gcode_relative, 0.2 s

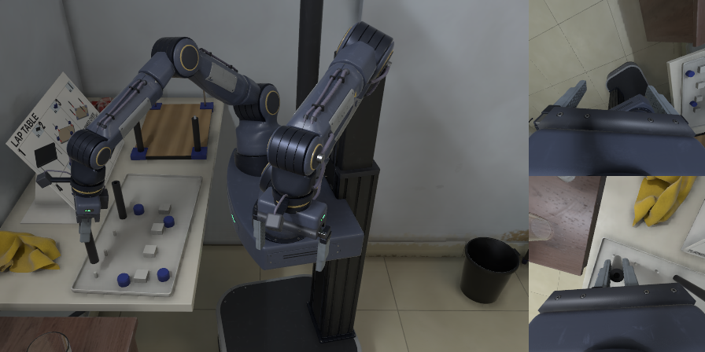R 537 169 139, 24 4 -97, 17 -99 0, 20. L 124 450 267, 0 0 -100, 78 -62 0, 110. Base. Camera 303 1082 918, -16 -79 -59, -98 20 0

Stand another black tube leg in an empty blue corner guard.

T1 G91 G1 X-7.8 Y-41.7 Z38.6 A0.0 B-0.1 C-2.0 S0.0
